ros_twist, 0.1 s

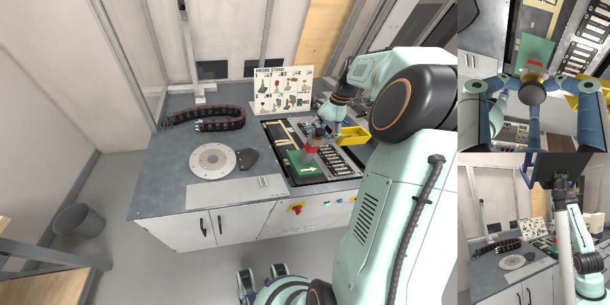R 485 -254 1069, 0 0 -100, -24 -97 0, 36, tips 0 -28 132, 21 11 132, -21 14 132. Base. Camera 52 198 1497, 66 -10 -74, -14 -99 0

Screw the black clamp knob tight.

twist: {linear: {x: 0.002, y: 0.003, z: 0.003}, angular: {x: 0.01, y: 0.01, z: -2.03}}
gripper: {position: 0.021}
thumb: {thumb_x: 0.000, thumb_y: 0.000, thumb_z: 0.000}
index: {index_x: 0.000, index_y: 0.000, index_z: 0.000}
middle: {middle_x: 0.000, middle_y: 0.000, middle_z: 0.000}
cmd_vel: {linear: {x: 0.000, y: 0.000}, angular: {z: 0.00}}
